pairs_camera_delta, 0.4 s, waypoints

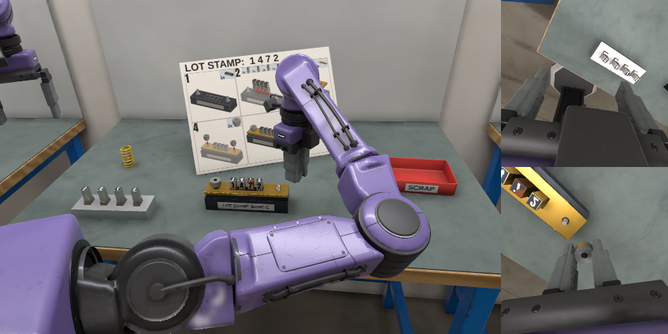R 100 12 793, 5 85 52, 70 -40 59, 23. L -458 -110 754, 6 85 52, 97 -17 19, 94. Camera 519, -5 -85 -52

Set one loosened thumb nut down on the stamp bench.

R: position x=+35 y=+25 z=+10 rotation rx=+0.3 ry=+7.4 rz=+4.3 grip=-10 | L: position x=+0 y=+0 z=+0
